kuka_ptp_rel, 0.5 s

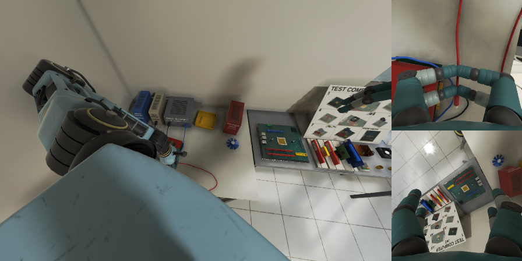R joints 94 27 -66 68 -96 115 131, 554 -173 426, 0 0 -100, 0 100 0, 112, tips 19 -66 131, 19 66 131, -19 66 131, -19 -66 131. L joints 33 89 -98 139 28 -45 105, 200 263 46, 9 -14 -99, -84 -54 0, 0, tips 19 5 107, 19 -5 107, -19 -6 108, -19 7 108. Torso joints 803. Base. Head 40 58. Camera 106 45 689, 40 34 -85, 64 -77 0

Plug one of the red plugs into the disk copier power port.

R: PTP_REL {A1 0.01, A2 -0.04, A3 -0.01, A4 -0.08, A5 -0.02, A6 -0.01, A7 -0.04}
L: PTP_REL {A1 5.09, A2 -0.06, A3 6.22, A4 -8.83, A5 28.45, A6 -0.16, A7 -54.27}
